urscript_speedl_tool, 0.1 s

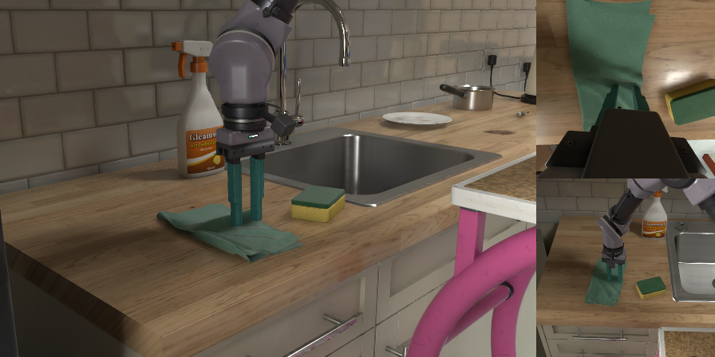R -33 305 885, 0 100 1, 78 -1 62, 26. Camera 1236, 0 27 96, 100 0 0

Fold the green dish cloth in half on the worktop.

speedl(in_tool([-0.017, 0.000, -0.006, -0.03, 0.05, -0.64]), a=5)
rq_move(176)
